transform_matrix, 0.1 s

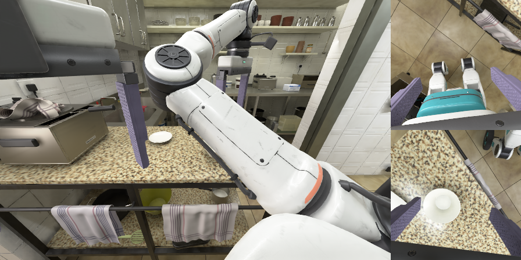R 358 -471 260, 0 0 -100, 0 100 0, 128. L 301 -50 282, 0 0 -100, 0 -100 0, 128. Camera 134 -65 409, 62 -63 -46, -71 -70 0
right matrix: -1.000 -0.002 0.001 0.358 -0.002 1.000 -0.003 -0.471 -0.001 -0.003 -1.000 0.260; gripper: 0.128
left matrix: 1.000 0.001 0.000 0.301 0.001 -1.000 -0.001 -0.050 0.000 0.001 -1.000 0.282; gripper: 0.128

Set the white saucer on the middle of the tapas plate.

right gripper: 0.122
